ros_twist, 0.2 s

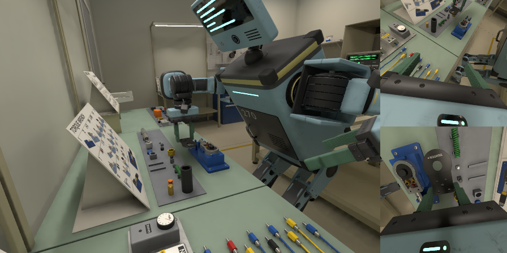R 422 -40 109, 0 0 -100, 100 0 0, 48. L 274 405 195, 34 -75 -57, -91 -41 0, 110. Base. Camera 631 651 368, -31 -91 -28, -94 34 -6

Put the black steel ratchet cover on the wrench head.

right_twist: {linear: {x: -0.130, y: -0.004, z: 0.005}, angular: {x: 0.01, y: -0.01, z: 0.00}}
right_gripper: {position: 0.038}
left_twist: {linear: {x: 0.000, y: 0.000, z: 0.000}, angular: {x: 0.00, y: 0.00, z: 0.00}}
left_gripper: {position: 0.110}
cmd_vel: {linear: {x: 0.000, y: 0.000}, angular: {z: 0.00}}
